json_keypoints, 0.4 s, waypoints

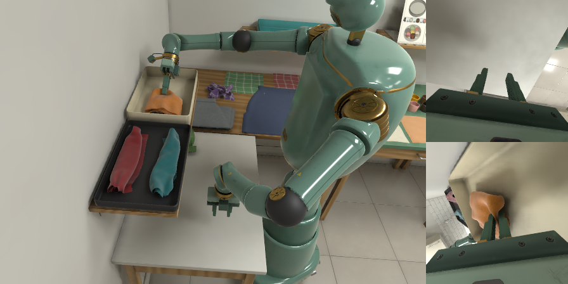R 627 -161 356, 9 72 -69, 0 -69 -72, 9. L 368 235 113, 0 0 -100, -100 0 0, 41. Base. Camera 423 851 1028, -1 -74 -68, -100 -4 5
{"right": {"points": [615.8, -247.2, 438.9, 626.9, -151.1, 366.3, 626.9, -171.3, 345.4]}, "left": {"points": [368.1, 235.8, 233.4, 337.5, 235.2, 113.4, 398.1, 235.4, 113.3]}, "base": [0.0, 0.0, 0.000]}

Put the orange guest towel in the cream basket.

{"right": {"points": [616.1, -247.1, 438.1, 627.2, -151.9, 364.7, 627.2, -170.5, 345.4]}, "left": {"points": [368.4, 235.7, 233.1, 337.8, 235.1, 113.1, 398.4, 235.3, 113.0]}, "base": [0.2, 0.0, 0.000]}
